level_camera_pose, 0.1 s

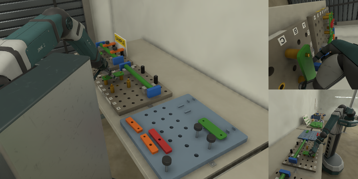R -163 607 1104, 55 78 30, -47 0 88, 38, tips 15 10 124, 15 83 125, 6 43 69. Base. Camera 1529, -3 54 84, 100 6 0
R459652526555578530453500588038t500500500i500500500m500500500 B500500500

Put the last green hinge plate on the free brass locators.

R459652526555578529453500588039t500499500i500501500m500501504
